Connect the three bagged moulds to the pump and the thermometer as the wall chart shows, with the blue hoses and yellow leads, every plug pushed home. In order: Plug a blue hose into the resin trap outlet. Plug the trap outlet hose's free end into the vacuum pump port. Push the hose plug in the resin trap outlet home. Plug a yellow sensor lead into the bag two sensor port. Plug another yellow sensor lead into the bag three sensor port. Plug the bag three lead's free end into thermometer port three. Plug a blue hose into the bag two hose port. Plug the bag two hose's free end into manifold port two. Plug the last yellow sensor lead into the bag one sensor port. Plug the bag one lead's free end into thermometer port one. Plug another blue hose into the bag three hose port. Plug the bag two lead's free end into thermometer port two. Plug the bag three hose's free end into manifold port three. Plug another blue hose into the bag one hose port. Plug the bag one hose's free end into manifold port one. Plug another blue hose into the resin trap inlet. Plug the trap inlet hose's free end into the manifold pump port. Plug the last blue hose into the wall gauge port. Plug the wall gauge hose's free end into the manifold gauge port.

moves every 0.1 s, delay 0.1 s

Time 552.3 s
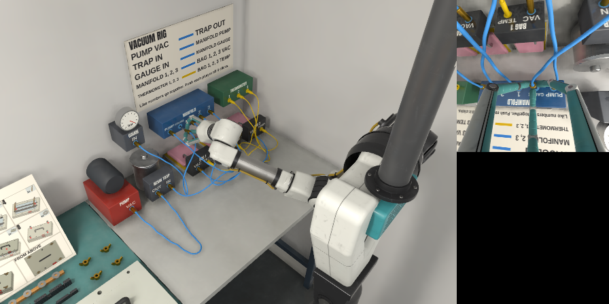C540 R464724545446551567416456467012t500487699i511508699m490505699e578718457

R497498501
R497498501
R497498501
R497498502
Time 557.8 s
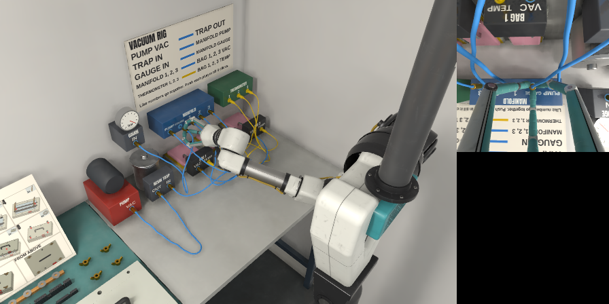C540 R463725546435538566425452454009t500488697i508506698m491506698e585720456

R498499503
R497499504
R496499504
R495500504
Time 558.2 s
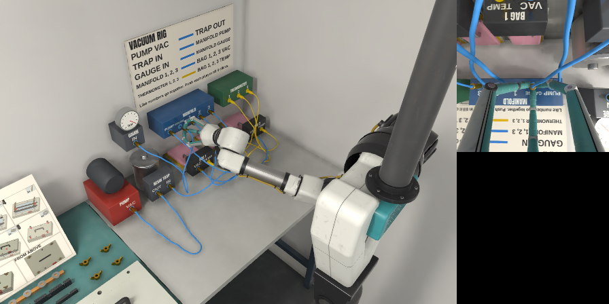C540 R462725547435538566425452454009t500488697i509506698m491506697e584720457

R495500504
R496500504
R497500504
R496500505
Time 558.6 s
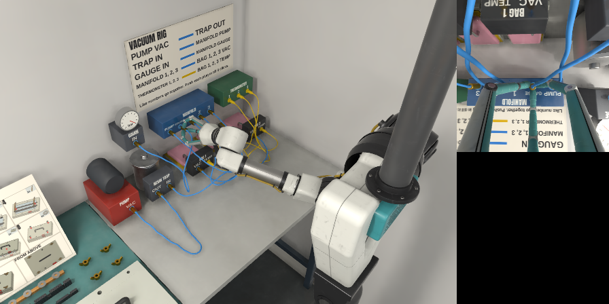C540 R461725548435538566425452454009t500488697i509506698m491506697e583719458

R495500506
R494500507
R494500508
R493500508
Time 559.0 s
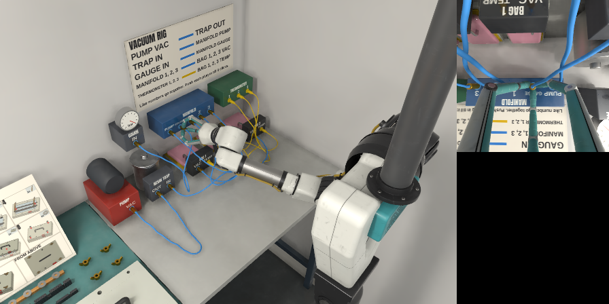C540 R461725549435538566425452454009t500488697i509505698m491506697e582719458

R494500507
R494500507
R495500507
R495500506i466479481
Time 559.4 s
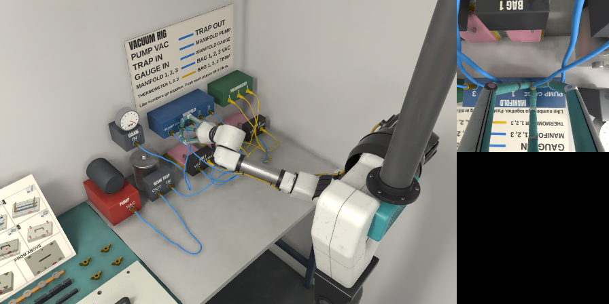C540 R459725550435538566425452454009t500488697i509505698m491506697e581718459

R495500506m532481484
hold
Rt500526489i466481482m533481483
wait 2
R497500504
R499500503
